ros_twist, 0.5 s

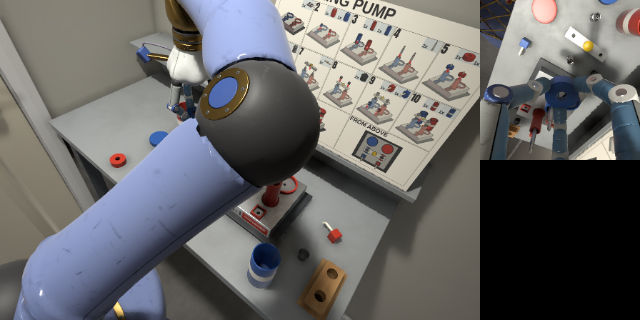R 472 90 218, 0 1 -100, 100 -9 0, 33, tips 0 -21 146, 21 13 146, -23 14 146. Base. Camera 105 -231 589, 61 32 -73, 54 -84 8

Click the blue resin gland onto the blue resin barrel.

twist: {linear: {x: 0.038, y: -0.168, z: 0.007}, angular: {x: 0.00, y: 0.00, z: -0.11}}
gripper: {position: 0.018}
thumb: {thumb_x: 0.000, thumb_y: -0.014, thumb_z: 0.010}
index: {index_x: 0.015, index_y: 0.006, index_z: 0.015}
middle: {middle_x: -0.014, middle_y: 0.009, middle_z: 0.016}
cmd_vel: {linear: {x: 0.000, y: 0.000}, angular: {z: 0.000}}
